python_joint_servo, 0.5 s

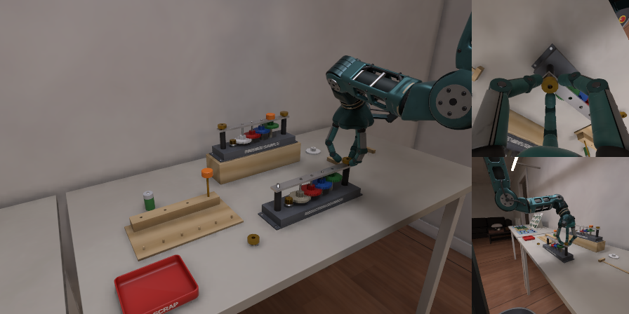R joints -2 2 97 -38 -86 -108, 411 -58 908, 0 0 -100, -31 95 0, 29, tips 0 -23 151, 20 11 151, -20 12 152. Torso joints 840. Base. Camera -151 546 1257, 83 -39 -40, -44 -90 -3
arm.servo_j([-0.028, 0.027, 1.694, -0.663, -1.502, -1.886])
arm.gripper.move(0.029)
arm.move_thumb(0.000, -0.023, 0.151)
arm.move_index(0.020, 0.011, 0.151)
arm.move_middle(-0.020, 0.012, 0.152)
torso.move(0.840)
base.move(0.000, 0.000, 0.000)

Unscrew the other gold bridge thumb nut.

arm.servo_j([-0.020, 0.173, 1.514, -0.677, -1.919, -1.322])
arm.gripper.move(0.034)
arm.move_thumb(0.000, -0.025, 0.152)
arm.move_index(0.023, 0.013, 0.152)
arm.move_middle(-0.023, 0.013, 0.153)
